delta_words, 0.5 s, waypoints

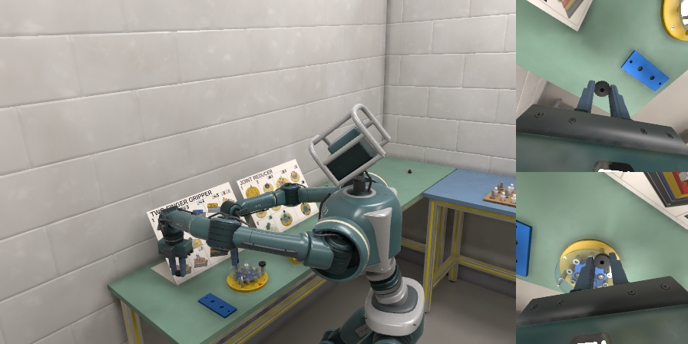R -137 794 1363, 0 100 0, 8 0 100, 27. L -319 738 1205, 0 100 0, 92 0 -39, 26. Base. Camera 861, -2 31 95, 100 6 0

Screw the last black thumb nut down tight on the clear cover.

R right 1 near 1 cw 67 close 26 L right 0 close 26 B500500500
